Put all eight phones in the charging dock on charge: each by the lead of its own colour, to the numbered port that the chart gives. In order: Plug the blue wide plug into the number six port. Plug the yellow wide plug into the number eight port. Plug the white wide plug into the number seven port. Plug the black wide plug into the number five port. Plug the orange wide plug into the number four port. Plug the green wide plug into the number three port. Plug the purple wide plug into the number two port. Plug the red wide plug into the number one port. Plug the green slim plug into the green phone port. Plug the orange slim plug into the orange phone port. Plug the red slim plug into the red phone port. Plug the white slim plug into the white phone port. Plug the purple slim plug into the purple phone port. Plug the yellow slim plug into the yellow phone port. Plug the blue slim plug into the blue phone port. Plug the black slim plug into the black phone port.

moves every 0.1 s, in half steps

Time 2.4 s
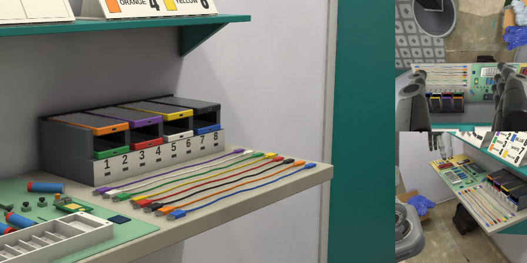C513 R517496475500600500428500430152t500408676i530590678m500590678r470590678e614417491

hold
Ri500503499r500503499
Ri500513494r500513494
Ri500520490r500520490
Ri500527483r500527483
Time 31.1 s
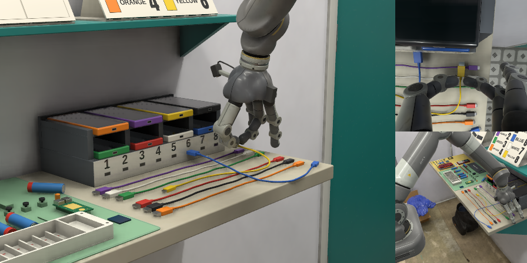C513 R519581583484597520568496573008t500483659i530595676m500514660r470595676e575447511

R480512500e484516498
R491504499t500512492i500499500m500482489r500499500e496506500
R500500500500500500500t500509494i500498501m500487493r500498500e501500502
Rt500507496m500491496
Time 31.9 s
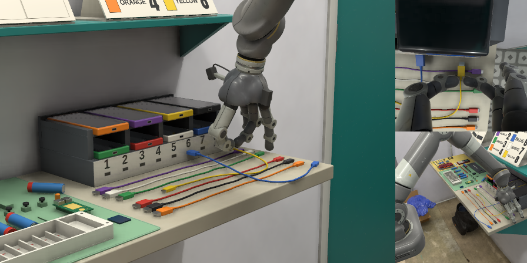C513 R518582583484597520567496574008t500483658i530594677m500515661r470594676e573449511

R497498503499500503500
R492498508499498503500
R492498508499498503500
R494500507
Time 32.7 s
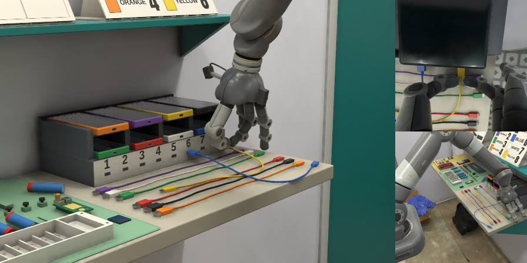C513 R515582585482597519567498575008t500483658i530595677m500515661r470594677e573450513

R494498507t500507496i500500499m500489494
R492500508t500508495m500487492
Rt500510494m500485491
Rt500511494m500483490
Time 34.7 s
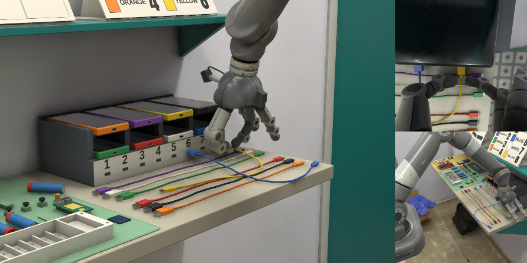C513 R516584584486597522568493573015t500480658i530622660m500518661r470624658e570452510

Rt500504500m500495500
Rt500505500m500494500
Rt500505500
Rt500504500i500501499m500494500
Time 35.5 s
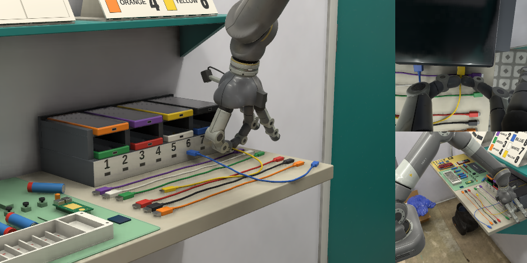C513 R516584584486597521568493573000t500487659i530625657m500509661r470623659e570452510

R494498507t500501499i500498502m500496498r500501499
R492498508i500495504r500499500
R490498511500500500500i500494505r500499501
R488498514i500494505r500499500
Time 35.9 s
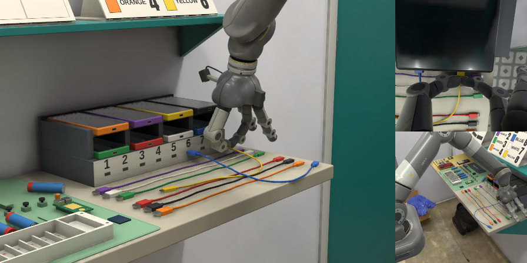C513 R515583585487597521567493574000t500487658i530620660m500508661r470619662e569453510

R488498514r500501499
R490500511
R488498512i500498501r500496503
hold
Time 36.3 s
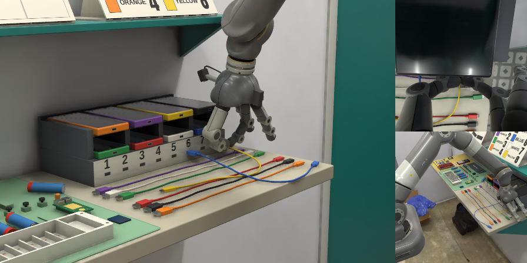C513 R514583586487597521567493574000t500487658i530616664m500508661r470618663e569453511

hold
R493500505
R500500500
hold
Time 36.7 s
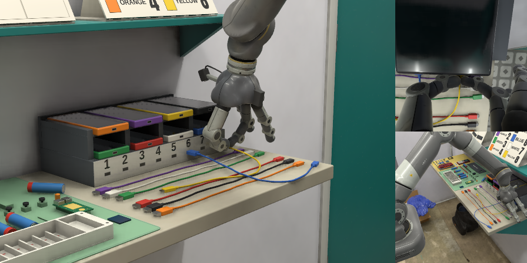C513 R515583586486597521567493574000t500487658i530616664m500508661r470616664e569453510

R500500500
hold
Ri500500501
hold
R499500498t500501500i500499500m500499500
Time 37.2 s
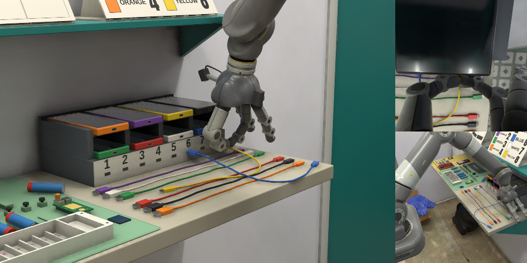C513 R515583586486597521567493574000t500487658i530616664m500508661r470616664e569453510

R501500497t500499500i500502498m500501500
R505498496t500497500i500502498m500502500
R508494492t500496500i500500499m500504500
R519476483t500491500i500502499m500510500r500503497e509478475
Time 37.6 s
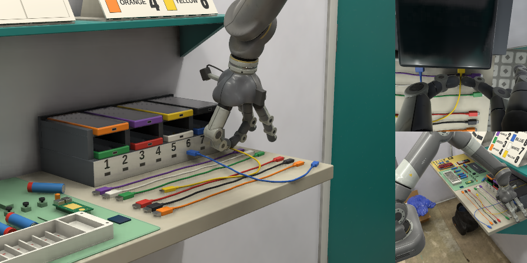C513 R516582584486597521567493574004t500484658i530616663m500511661r470616664e570451509

R526458469t500490500i500505496m500512499r500506495e517464458
R509448446i500506495r500507494
R481452425497500499500i500503497r500506496
R442470412i500505496r500504497
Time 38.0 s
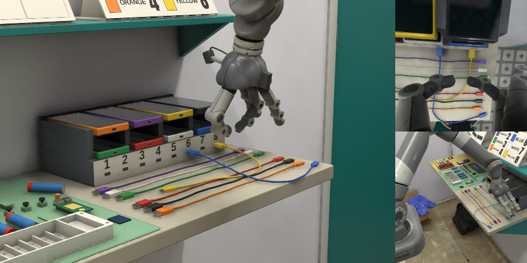C513 R515571571486597521568494574023t500476658i530619662m500522660r470624658e574443498

R413488404497500499500
R402500403496498500500
R403504405496498500500i500504496
R406506408i500503497
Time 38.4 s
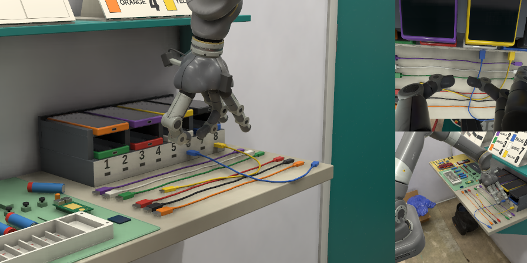C513 R494571549486597518567496574024t500475658i530622659m500522660r470624657e568448486

R406510408496500502500
R407514409i500504496
R410516412496498502500
R414516415
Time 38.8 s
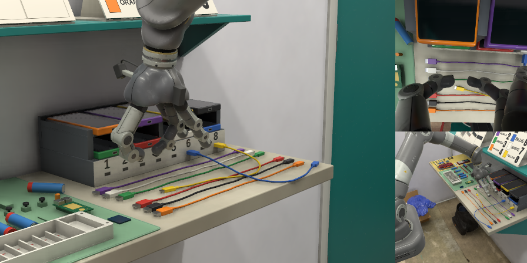C513 R473574529486598516567497574024t500475658i530622659m500522660r470624657e560459477

R422516425
R440512441498500501500
R462508462496500502500
R481504482
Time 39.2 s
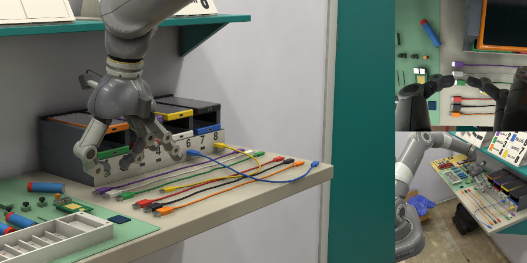C513 R462577517486598515567498574024t500475658i530622659m500522660r470624657e555469473

R493500494
R499500498
hold
hold
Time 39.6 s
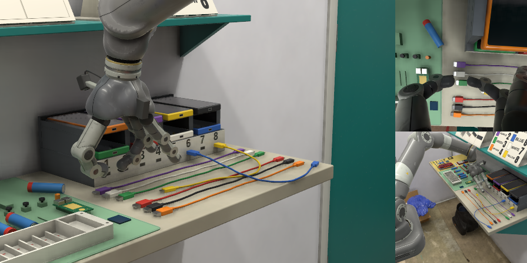C513 R461577517485598515567499574024t500475658i530622659m500522660r470624657e555469473

hold
R500516500
R502532499
R502538499501502502500
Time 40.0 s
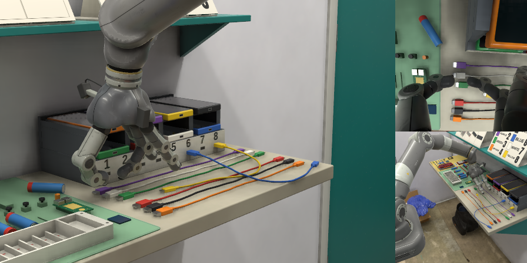C513 R461582517485598514567499574024t500475658i530622659m500522660r470624657e554471473

R502532499
R502520499
R500510500
hold
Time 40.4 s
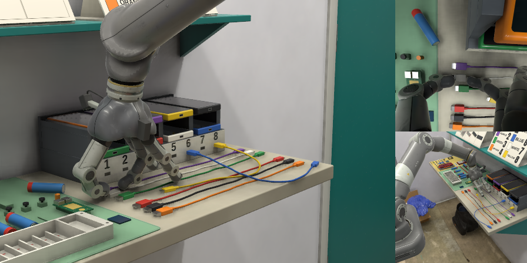C513 R462586517485598515567499574024t500475658i530622659m500522660r470624657e553473472

hold
Rt500504500i500502498m500496500
Rt500505500m500495500
Rm500495500
Rt500504500i500503497m500495500
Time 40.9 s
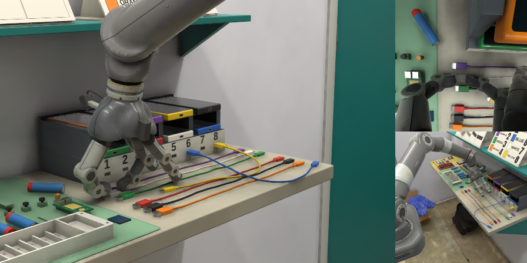C513 R461586516485598515567499574016t500479658i530621660m500518661r470624657e553473472

Rt500499500m500499500
Rt500500499i500502498m500496498r500497503
Rt500501498i500498501m500496497r500493506
Rt500502499i500497503m500495498r500493506
Rt500503499i500497502r500494505
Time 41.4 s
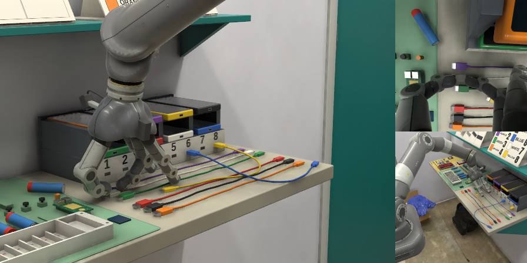C513 R462586517485598515567499574016t500478658i530616665m500518660r470619662e553473472

R500494500i500499501r500494505
R500488500i500498501m500495498
R500478500i500496503r500497503
R500474500
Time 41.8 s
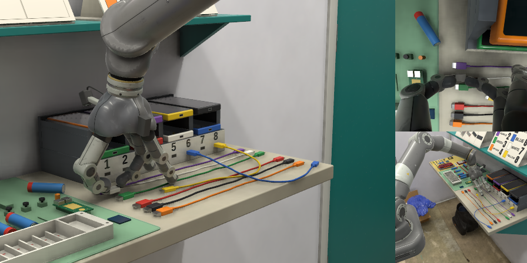C513 R462584517485598515567499574016t500478658i530614666m500518661r470614666e554472472

R500482500i500496502
Ri500498501
Ri500498501
Ri500496502
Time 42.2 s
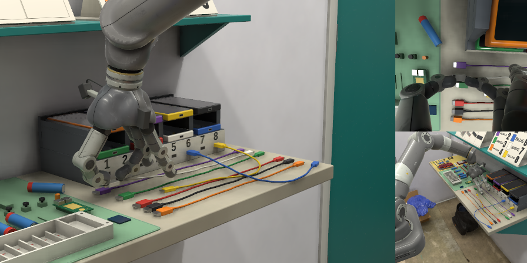C513 R461581517485598515568499574016t500478658i530610668m500518661r470613667e555471472

R504498500499498498500
R518500497501492497500
R535500491501486497500
R552500484502478495500
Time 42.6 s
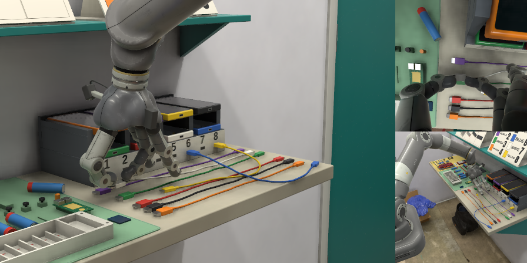C513 R465581515485598514563498578016t500478658i530606671m500518661r470613667e556467471

R561502485501472493500e524452496
R545514489501480493500e514472503
R520524496500492496500e501500502
R506522498
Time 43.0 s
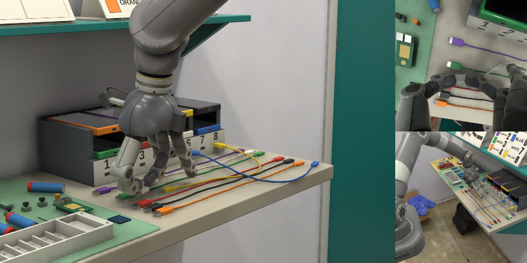C513 R475584513487598513551495586016t500478658i530606671m500517661r470613667e559462471

R502510499
R501500502500500500500
hold
hold
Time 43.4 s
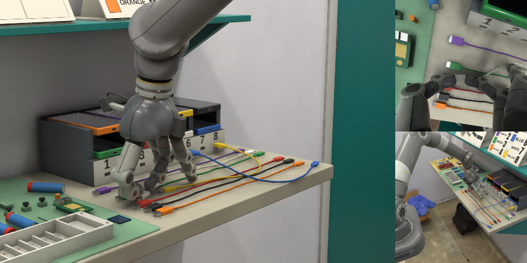C513 R475585513487598513550495586016t500478658i530606671m500517661r470613667e559462471

hold
R502500499t500502499m500496498
Rt500501500m500499500r500501500
Rt500499500m500501500
Rt500498500m500502500
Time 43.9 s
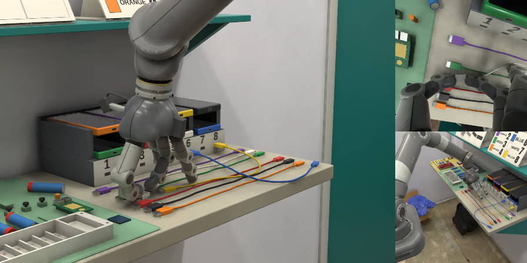C513 R475585513487598513551495586016t500478658i530606671m500518661r470613667e559462471

Rt500496500m500504500r500500501
Rt500496500i500503498m500506500r500501500
Rt500498500i500509495m500504500r500505497
Ri500512492r500508494
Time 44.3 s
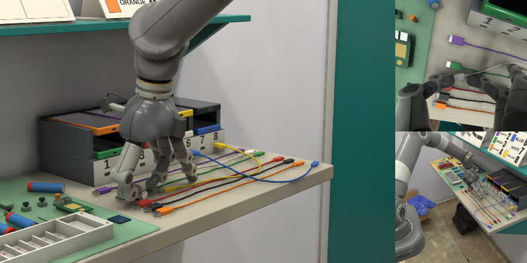C513 R475585513487598513551495586025t500474658i530610668m500523661r470615666e559462471

Ri500512491
R500496500i500509492r500506495
R500490500i500507494r500505496
R500472500498506501500
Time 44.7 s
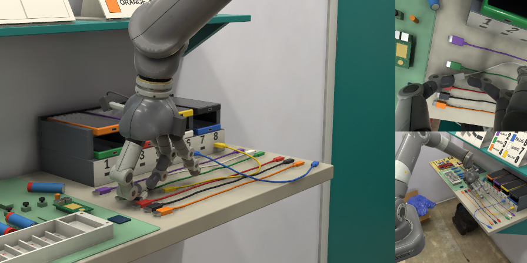C513 R475584513487598513551495586026t500474658i530622659m500523661r470623658e559462471

R501458502497514499500
R502468504491538495500r500502498
R500486504487562490500
R501494506485574489500
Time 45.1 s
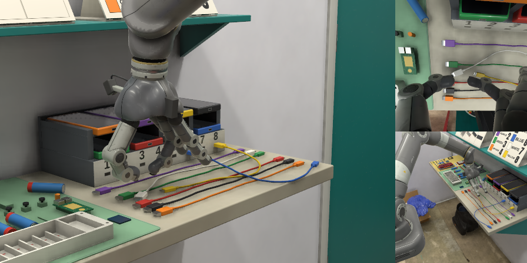C513 R475578514494599510573497568026t500474658i530624657m500523661r470623659e559462471

R501494506483576492500
R503492507482576494500
R504492509481576495500
R504494509481574497500
